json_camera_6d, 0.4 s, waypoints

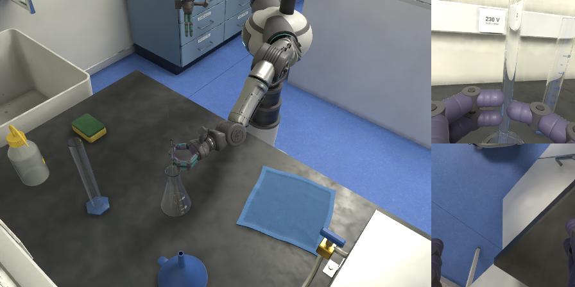R -95 -408 1255, -3 69 72, 10 72 -69, 83, tips 0 -50 96, 8 49 97, -8 49 97. L -103 42 841, -82 40 -42, -57 -61 55, 1, tips 0 8 84, 8 -5 84, -8 -4 85. Camera 826, 3 -69 -72
{"right": {"position": [-0.095, -0.408, 1.255], "rotation": [0.994, -0.053, 0.091, 0.101, 0.721, -0.685], "gripper": 0.083, "thumb": [0.000, -0.050, 0.096], "index": [0.008, 0.049, 0.097], "middle": [-0.008, 0.049, 0.097]}, "left": {"position": [-0.103, 0.042, 0.841], "rotation": [0.034, -0.690, -0.723, -0.573, -0.606, 0.552], "gripper": 0.001, "thumb": [0.000, 0.008, 0.084], "index": [0.008, -0.005, 0.084], "middle": [-0.008, -0.004, 0.085]}}

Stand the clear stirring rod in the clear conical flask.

{"right": {"position": [-0.095, -0.408, 1.256], "rotation": [0.994, -0.053, 0.091, 0.101, 0.721, -0.686], "gripper": 0.083, "thumb": [0.000, -0.050, 0.096], "index": [0.008, 0.049, 0.097], "middle": [-0.008, 0.049, 0.097]}, "left": {"position": [-0.104, 0.045, 0.844], "rotation": [0.033, -0.690, -0.723, -0.572, -0.606, 0.552], "gripper": 0.000, "thumb": [0.000, -0.002, 0.077], "index": [0.008, 0.003, 0.080], "middle": [-0.008, 0.005, 0.078]}}
